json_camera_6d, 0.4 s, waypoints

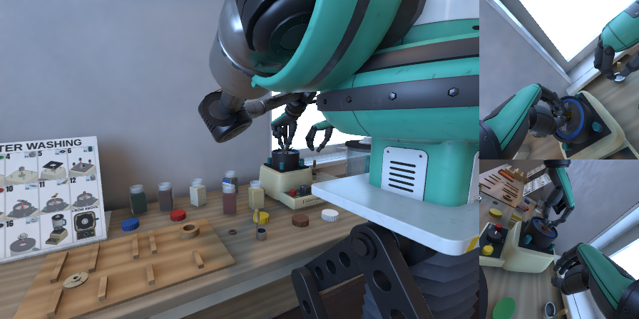R 311 -46 958, -23 94 25, -97 -24 0, 10, tips 15 35 124, 21 59 125, 4 60 125, -12 60 122, -27 62 109. L 173 -53 876, 0 96 28, 36 26 -90, 6, tips 14 -37 124, 24 -56 125, 7 -59 125, -10 -43 56, -22 -41 51. Base. Camera 343, -3 -97 -24
{"right": {"position": [0.311, -0.046, 0.958], "rotation": [-0.061, 0.241, -0.969, -0.971, -0.241, 0.002], "gripper": 0.010, "thumb": [0.015, 0.035, 0.124], "index": [0.021, 0.059, 0.125], "middle": [0.004, 0.060, 0.125], "ring": [-0.012, 0.060, 0.122], "little": [-0.027, 0.062, 0.109]}, "left": {"position": [0.173, -0.053, 0.876], "rotation": [0.931, -0.103, 0.350, 0.364, 0.257, -0.895], "gripper": 0.006, "thumb": [0.014, -0.037, 0.124], "index": [0.024, -0.056, 0.125], "middle": [0.007, -0.059, 0.125], "ring": [-0.010, -0.043, 0.056], "little": [-0.022, -0.041, 0.051]}, "base": [0.000, 0.000, 0.000]}

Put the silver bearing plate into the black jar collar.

{"right": {"position": [0.311, -0.046, 0.958], "rotation": [-0.061, 0.241, -0.969, -0.971, -0.241, 0.002], "gripper": 0.010, "thumb": [0.015, 0.035, 0.124], "index": [0.021, 0.059, 0.125], "middle": [0.004, 0.059, 0.125], "ring": [-0.012, 0.060, 0.122], "little": [-0.027, 0.061, 0.109]}, "left": {"position": [0.174, -0.049, 0.876], "rotation": [0.931, -0.102, 0.349, 0.364, 0.257, -0.895], "gripper": 0.000, "thumb": [0.017, -0.053, 0.119], "index": [0.022, -0.049, 0.122], "middle": [0.006, -0.050, 0.121], "ring": [-0.010, -0.043, 0.055], "little": [-0.021, -0.041, 0.051]}, "base": [0.000, 0.000, 0.000]}
